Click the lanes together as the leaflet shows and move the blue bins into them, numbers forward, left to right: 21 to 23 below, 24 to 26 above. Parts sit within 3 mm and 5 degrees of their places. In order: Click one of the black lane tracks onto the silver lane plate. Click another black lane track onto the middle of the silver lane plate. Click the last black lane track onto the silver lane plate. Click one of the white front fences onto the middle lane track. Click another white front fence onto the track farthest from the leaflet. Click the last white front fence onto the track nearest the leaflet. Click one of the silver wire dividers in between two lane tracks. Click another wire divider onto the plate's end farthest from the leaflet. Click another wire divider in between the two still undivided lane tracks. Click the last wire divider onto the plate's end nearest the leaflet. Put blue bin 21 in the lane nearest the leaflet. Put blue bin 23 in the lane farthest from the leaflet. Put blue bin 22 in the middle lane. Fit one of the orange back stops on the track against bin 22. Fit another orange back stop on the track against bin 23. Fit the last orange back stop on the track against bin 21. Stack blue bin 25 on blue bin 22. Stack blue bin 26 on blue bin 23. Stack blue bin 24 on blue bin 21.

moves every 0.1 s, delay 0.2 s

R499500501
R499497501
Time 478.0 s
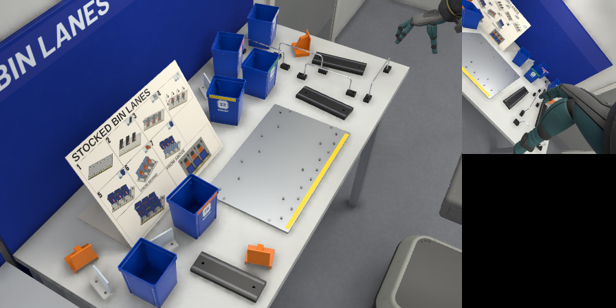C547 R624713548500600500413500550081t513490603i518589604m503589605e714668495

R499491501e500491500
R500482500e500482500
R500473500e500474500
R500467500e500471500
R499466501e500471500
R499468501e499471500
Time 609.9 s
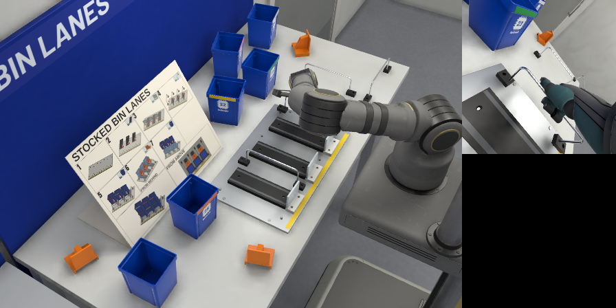C547 R557776545499599488546511588000t546584566i520539547m504538545e548689457

hold
R501501501
R501503502
R501504502
R501504502
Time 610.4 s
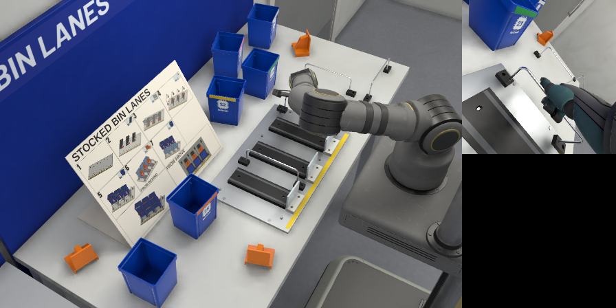C547 R557776545499599488546511588000t546584566i520539547m504538545e548689457

R501505502
R501506501
R500507501
R500507501
R501508502
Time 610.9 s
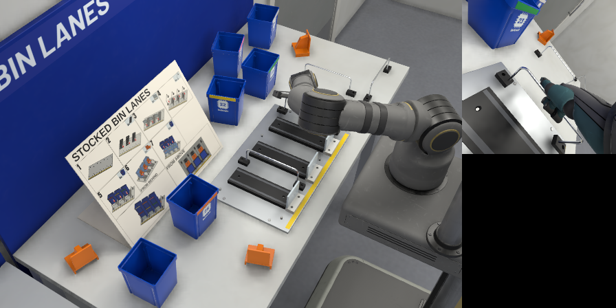C547 R557777546499599488546511588000t546584566i520539547m504538545e548690458

R502509503
hold
hold
Rt502499500
Rt504498501
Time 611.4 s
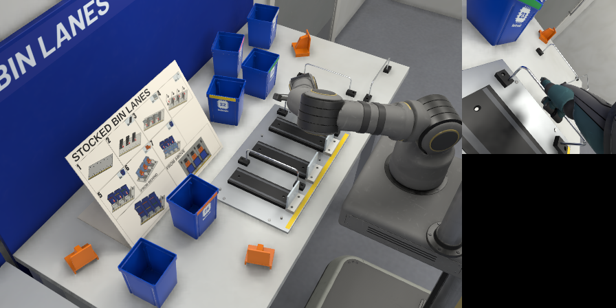C547 R557780546499599489546510588000t546584566i520539547m504538545e547691460

Rt506497501
R500502501t507497501
R500501500i500500499m500500499
R499499500i499499515m500499517
R498497498i499513534m500512539
R497495497i500526539m500529546
R497495496t502499501i501531529m500534534
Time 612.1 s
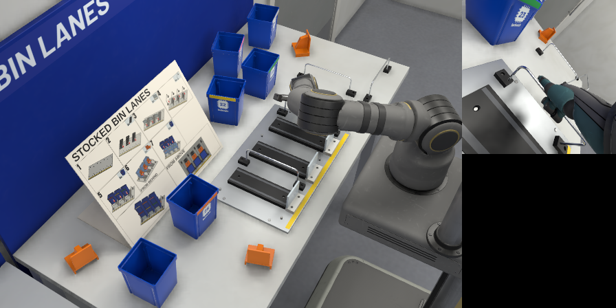C547 R557780546499599489546510588000t552582566i520538548m504537546e547691460

R497494495t502499501i501520511m500524514
R498495496t501499501i500511503m500513504
R499495497i500504500e500503494
R499496499e500502495
R500496500
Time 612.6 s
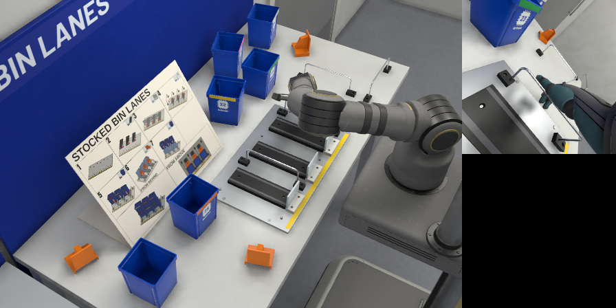C547 R556779545499599488546511588000t555580567i519565588m504567593e548690458

R500493501
R501488503
R501481504
R501473505
R501466506
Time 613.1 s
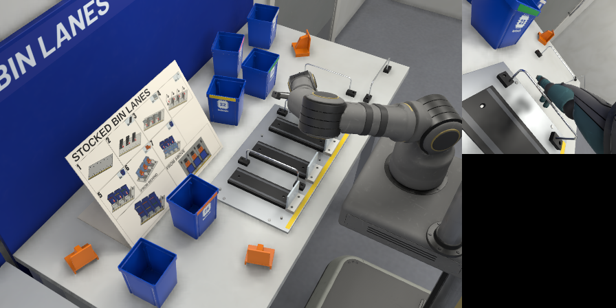C547 R556776544499599488546511588000t555580568i519568588m504570594e548690456

R502461508
R507463518
R515470534e501491525
R522479551
R526488562t500500499
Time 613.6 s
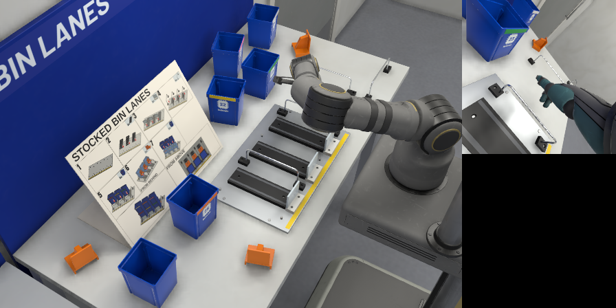C547 R557763547499599489546511588000t555580568i519568588m504570594e550683456

R529493568
R530496569501500501500
R530499569
R529502566e518513562
R524511556e517519553
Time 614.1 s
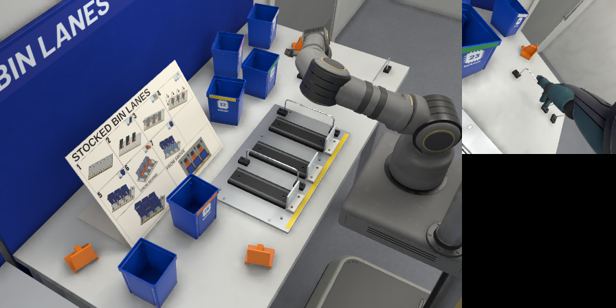C547 R567758570499599488546511588000t554580567i519568588m504570594e551683477

R518520542e514522540
R511523526
R505518513
hold
hold
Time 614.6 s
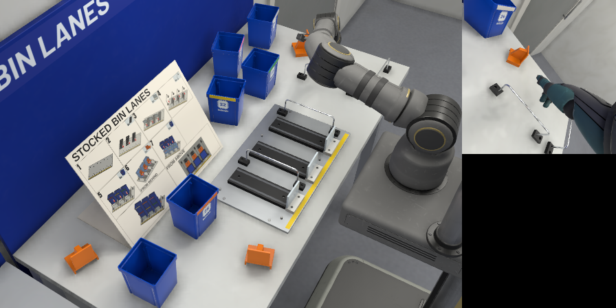C547 R576762591499599488546511588000t554580567i519568588m504570594e557689497

hold
hold
R499509498
R498519497500500501500
R498529496
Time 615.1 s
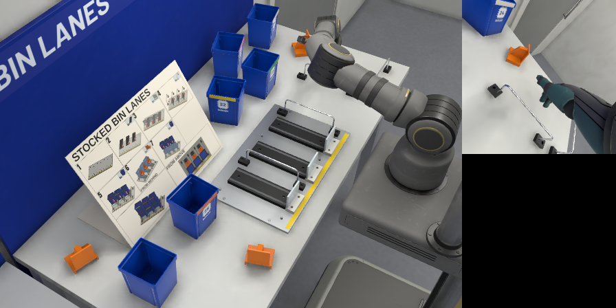C547 R576765592499599489546511588000t554580567i519568588m504570594e558691499

R499532496
R499530496
R500525497
R500516498
hold
